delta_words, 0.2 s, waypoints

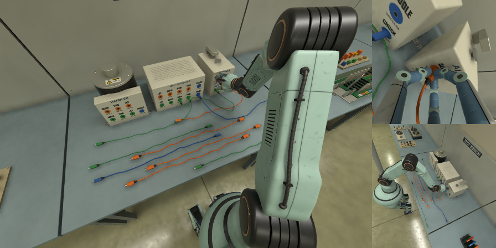R 196 544 681, -30 53 79, 72 -42 55, 9, tips 0 -14 146, 5 3 142, -14 8 146. Base. Head -22 55. Camera 670, 0 82 57, 100 0 0

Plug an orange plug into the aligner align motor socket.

R right 1 near 1 tipaway 0 close 8t500508497i494497497m510492495 B500500500
